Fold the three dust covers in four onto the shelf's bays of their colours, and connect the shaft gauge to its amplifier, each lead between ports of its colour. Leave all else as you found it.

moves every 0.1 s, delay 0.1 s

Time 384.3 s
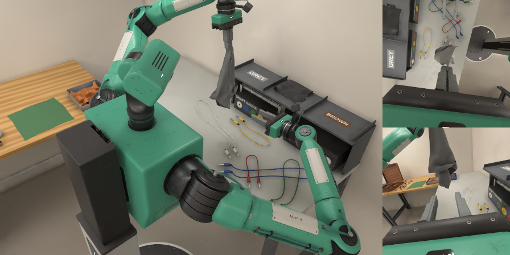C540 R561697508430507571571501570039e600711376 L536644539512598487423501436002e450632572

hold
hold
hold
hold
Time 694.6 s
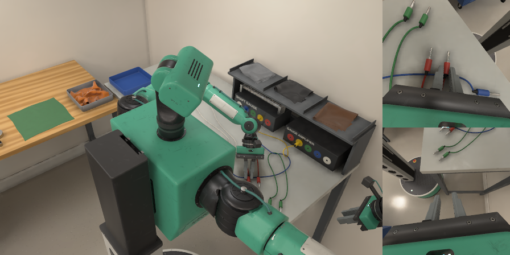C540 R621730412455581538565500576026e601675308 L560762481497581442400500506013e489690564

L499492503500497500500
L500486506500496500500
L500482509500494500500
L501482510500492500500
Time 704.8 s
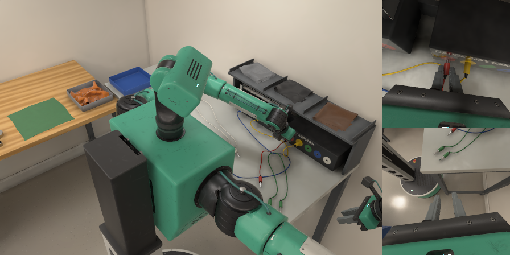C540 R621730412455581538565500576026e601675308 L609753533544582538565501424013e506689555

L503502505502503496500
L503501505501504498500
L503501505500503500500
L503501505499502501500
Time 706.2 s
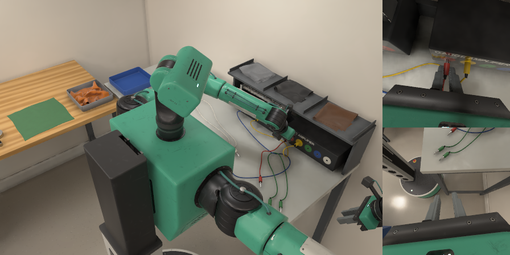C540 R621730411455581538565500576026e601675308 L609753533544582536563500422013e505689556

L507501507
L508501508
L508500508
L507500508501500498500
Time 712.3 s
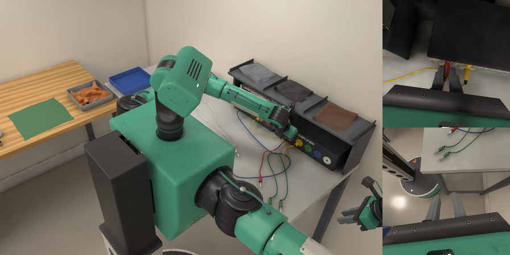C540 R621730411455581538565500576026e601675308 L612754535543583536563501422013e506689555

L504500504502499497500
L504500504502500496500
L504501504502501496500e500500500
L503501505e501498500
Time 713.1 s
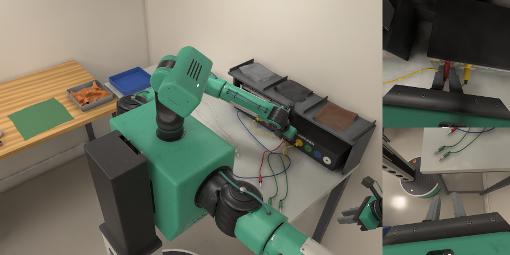C540 R621730412455581538565500576026e601675308 L612754535545582536562500421013e506689555

L504500504501499499500
L504500504502498498500
hold
hold
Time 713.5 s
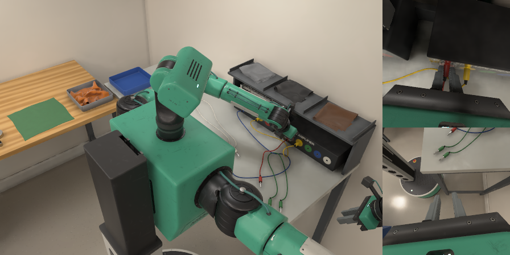C540 R621730412455581538565500576026e601675308 L612754535544582536563501422013e506688555

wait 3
L502500503500500499500
L501499502
L500499501
L499499500500500500500
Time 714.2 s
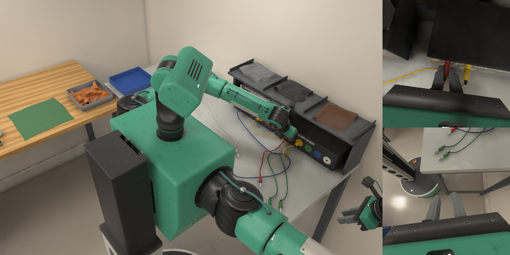C540 R621730412455581538565500576026e601675308 L612754535544582536563500422013e506688555

L498498499
L497498499
hold
L497498498
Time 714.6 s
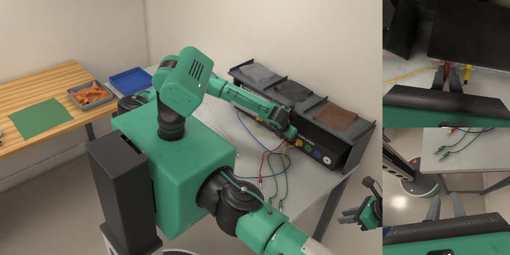C540 R621730412455581538565500576026e601675308 L612754535544582536563501422013e506688555

hold
hold
L498498499500500500513
L499498500
hold
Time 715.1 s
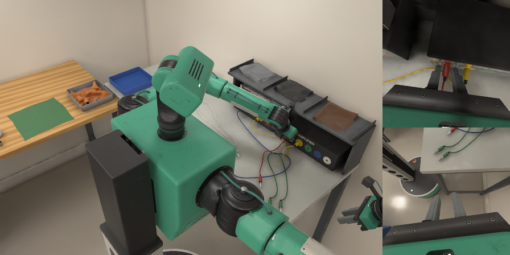C540 R621730412455581538565500576026e601675308 L612753535544582536563501422026e506688555

hold
L497497499
L494493496
L490487493
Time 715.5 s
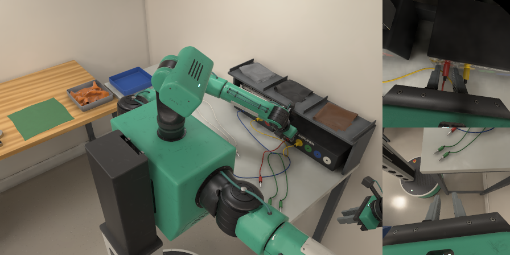C540 R621730412455581538565500576026e601675308 L612753535544582536563501422026e506688555

L486483491
L485481490
L486483490
L489487492e497491503
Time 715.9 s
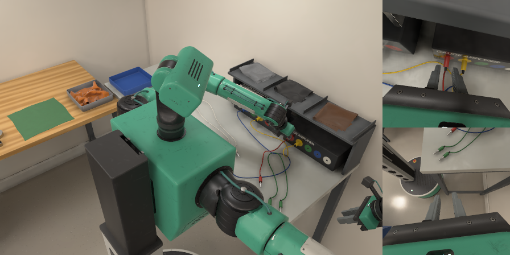C540 R621730412455581538565500576026e601675308 L607746531544582536563500422026e503685557

L492491495
hold
L498498500
hold
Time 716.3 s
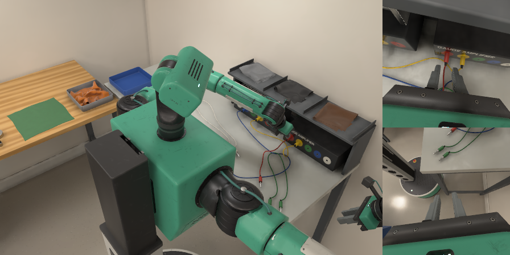C540 R621730412455581538565500576026e601675308 L604743529544582536563500422026e503683558

hold
L497499498500503500500
L495499495500506500500
L492498493500510499500
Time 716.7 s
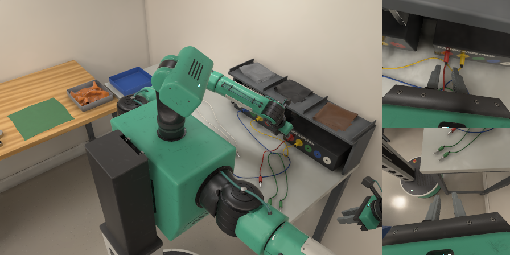C540 R621730412455581538565500576026e601675308 L604743528545582535561501421026e502683559

L490497490500514499500
L487497488500516499500
L487497487500517499500
L487497488500517499500e485496508
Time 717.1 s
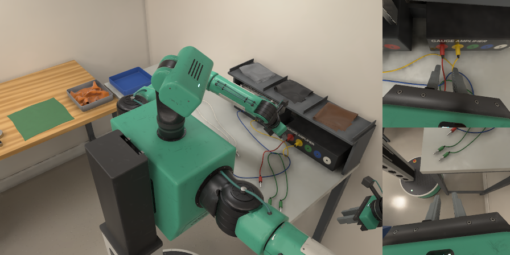C540 R621730412455581538565500576026e601675308 L600742524552582525544500410026e497682562

L487497487500518499500e485493508
L487497487500518499500
L488498487500518500500
L489499488500517500500
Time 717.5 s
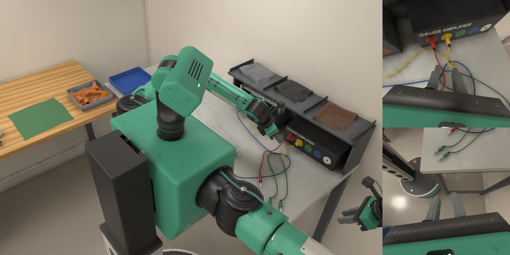C540 R621730412455581538565500576026e601675308 L595741518558581511518500402026e490680565

L489499489499517500500
L490500491499518499500
L492501492500518499500
L492502492500518500500e493494503
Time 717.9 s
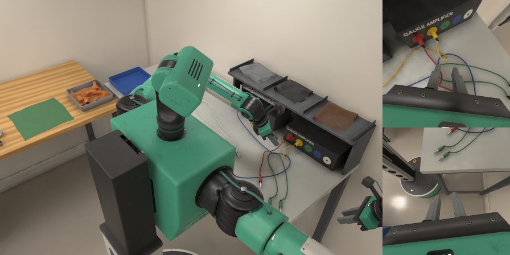C540 R621730412455581538565500576026e601675308 L592742514559581496493500400026e484679568

L492501492500517500500e495494502
L492501492500517500500e497494501
L492501491499518500500
L492501492499518500500
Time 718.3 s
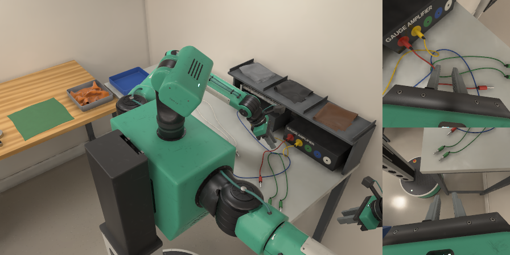C540 R621730412455581538565500576026e601675308 L589742510556581481468501405026e481677569

L491502492500518500500
L491502492500517500500
L491502492500517500500
L491502493500518500500
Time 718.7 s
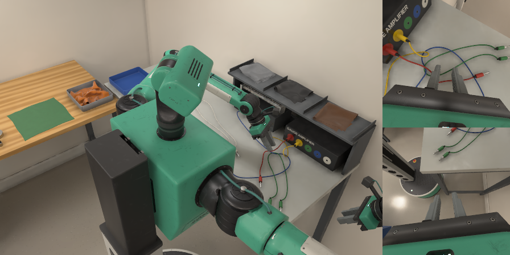C540 R621730412455581538565500576026e601675308 L586744507549581468445500417026e480677569

L491501493500518499500e500505500
L490501492499518499500
L490501492500518500500
L491501493500518500500
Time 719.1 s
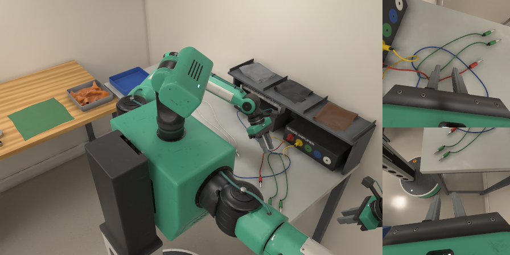C540 R621730412455581538565500576026e601676308 L582745504539581456425500434026e480680569

L490502493500518500500
L491502493500517500500
L491503491500518500500e509507496
L492504489500518500500e511508495
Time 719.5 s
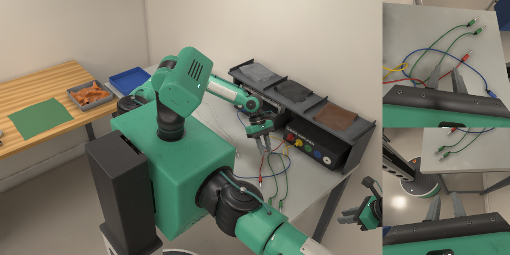C540 R621730412455581538565500576026e601676308 L579746501526581448411500455026e481684568

L493506488500518500500e513509494
L493507487500517500500e515509493
L494506487500517500500e517507492
L494506487500517500500e516508492
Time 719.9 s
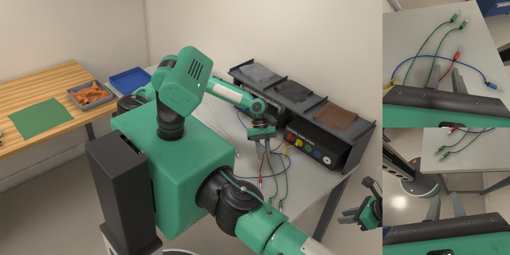C540 R621730412455581538565500576026e601675308 L576749495511581443402500480026e486687566

L493506487499518500500e517508491
L493506489500517500500
L494506490500515499500
L495505492500512499500
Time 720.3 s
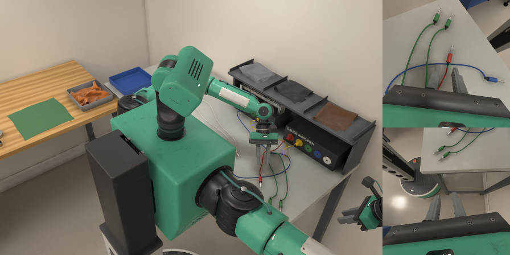C540 R621730412455581538565500576026e601675308 L574752490497581442400500505026e493690563

L496503495500508500500
L498500497
hold
hold
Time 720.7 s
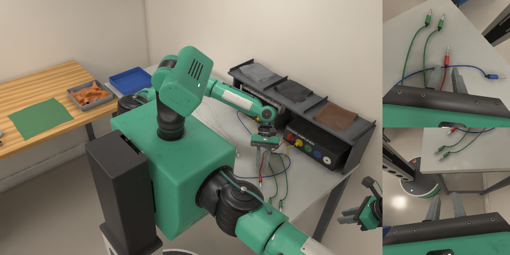C540 R621730412455581538565500576026e601675308 L574753488491581442401500515026e496691561

hold
L498503498
L497507495
L495511491500499500500
L495513489
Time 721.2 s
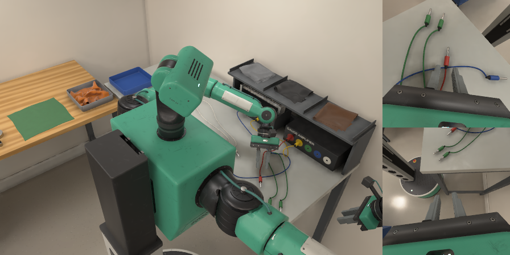C540 R621730412455581538565500576026e601675308 L573755487491581442401500515026e496692560

L496514489500499500500
L496512490500499500500e505505496
L497509492
L498507495
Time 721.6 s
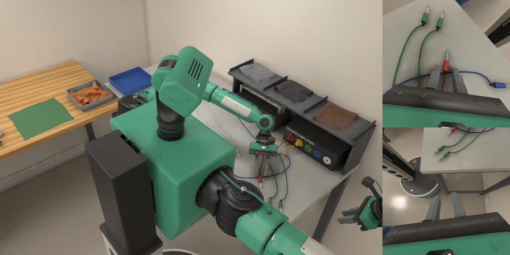C540 R621730412455581538565500576026e601675308 L572760483492581442401499513026e497695559

L498505497
L498503498
hold
L499500499
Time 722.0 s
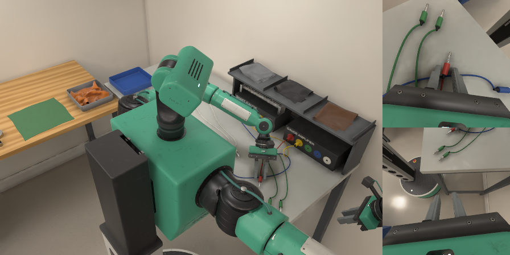C540 R621730412455581538565500576026e601675308 L572763481492581442401500513026e498696559

L499500500500500500489
hold
hold
hold
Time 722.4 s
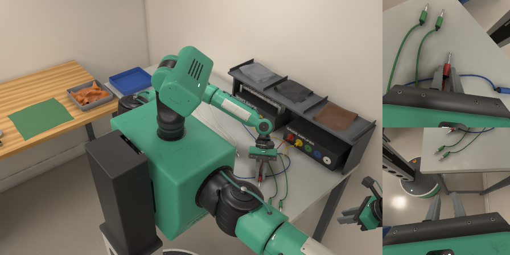C540 R621730412455581538565500576026e601675308 L572763481492581442401499513015e498697559

L499499500500500499493
L499499500500500499493
L499499500500500500494
L498499500500500500494
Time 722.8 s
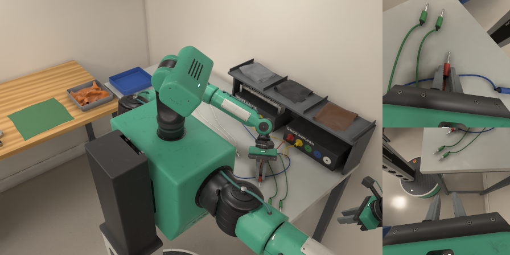C540 R621730412455581538565500576026e601675308 L572763481492581442401500513013e498697559

L498499500500500500494
L499499500
hold
hold
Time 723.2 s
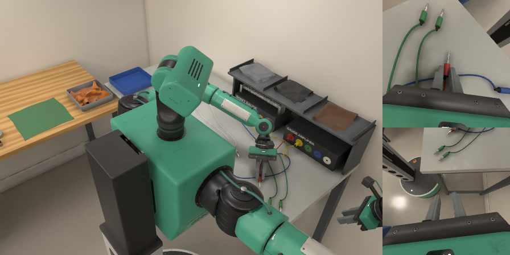C540 R621730412455581538565500576026e601675308 L572763481492581442401500513013e498697559

hold
L499496501500499500500
L499491503500497500500
L500485506500495500500
L500481509500493500500
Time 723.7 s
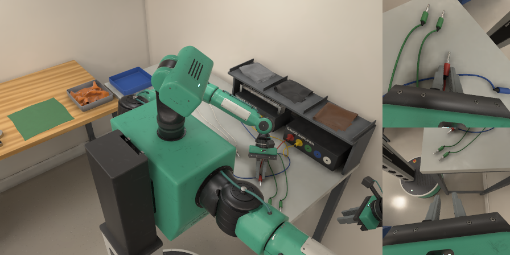C540 R621730412455581538565500576026e601675308 L572762481493581442401500511013e497696559

L500480511500491500500e489487509
L499482512500489500500e486487510
L498486513500486500500e483490510
L497490514500484500500e481491510
